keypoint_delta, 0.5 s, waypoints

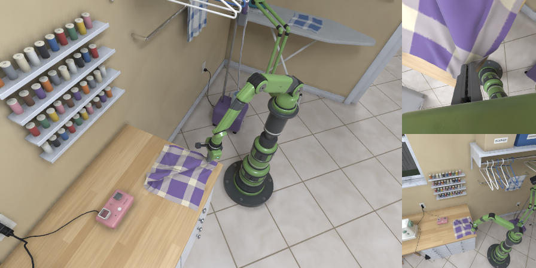R 106 1092 684, -14 99 -4, -31 0 95, 2. Camera 1866, 5 78 62, 100 -6 0

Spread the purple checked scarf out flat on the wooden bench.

R500497500510500475493500525
